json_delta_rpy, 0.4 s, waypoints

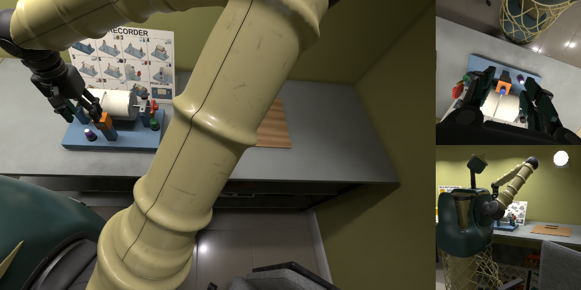R 421 93 259, 1 0 -100, -32 95 0, 59. Base. Camera 156 -325 752, 51 4 -86, 27 -96 11

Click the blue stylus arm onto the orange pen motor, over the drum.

{"arm": {"position": {"x": -26.4, "y": -8.6, "z": 21.1}, "rotation": {"roll": -0.1, "pitch": 0.4, "yaw": 0.0}}}
